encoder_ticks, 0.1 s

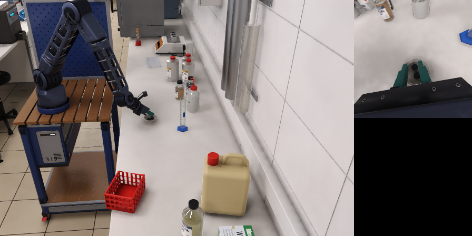R joints -53 33 7 126 91 40 28, 330 527 878, -44 60 -67, 81 58 0, 27. Camera 2017 523 1843, -86 8 -51, 9 100 1
1447,2428,2125,3481,3088,2504,2372,27

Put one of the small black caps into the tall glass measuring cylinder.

1445,2453,2130,3476,3117,2497,2340,27
